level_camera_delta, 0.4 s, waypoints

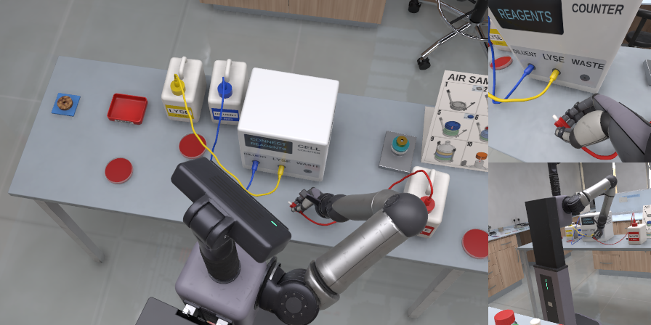R 54 1617 611, -70 70 -12, 29 44 85, 10, tips 14 28 104, 17 50 106, 3 50 105, -10 45 102. Base. Camera 2538, -5 91 42, 100 6 0

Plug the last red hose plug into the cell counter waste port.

R509495503479527522490t500516494i500489496m500495498r500499500 B500500500
